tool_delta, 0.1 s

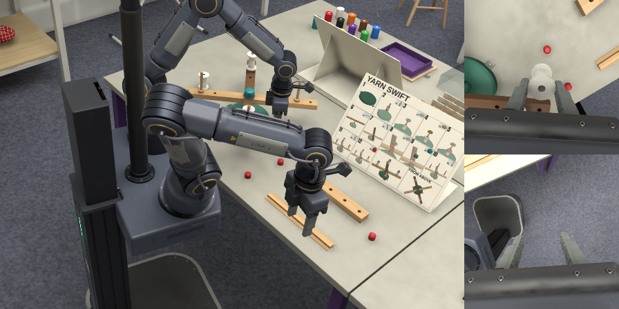R 222 947 855, 0 100 0, 43 0 -90, 58. L 220 1094 1413, 0 100 0, -6 0 -100, 40. Base. Camera 1260, 5 66 75, 100 -7 0

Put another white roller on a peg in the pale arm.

R500500500 L518454475500500500493 B500500500
